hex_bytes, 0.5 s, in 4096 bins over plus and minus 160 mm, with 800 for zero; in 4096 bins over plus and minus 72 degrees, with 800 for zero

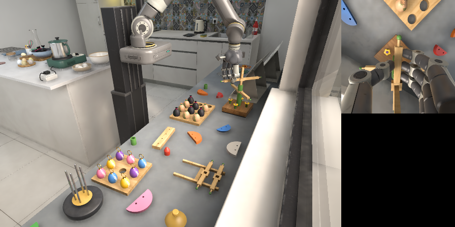R 341 434 1204, 3 100 6, -18 -5 98, 10, tips 0 -19 176, 30 15 178, 0 15 178, -30 16 178. Base. Camera 1451, -2 48 88, 100 3 0

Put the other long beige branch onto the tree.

80B7E98F5800800800FFF800800800800800800800800800800800800800800800
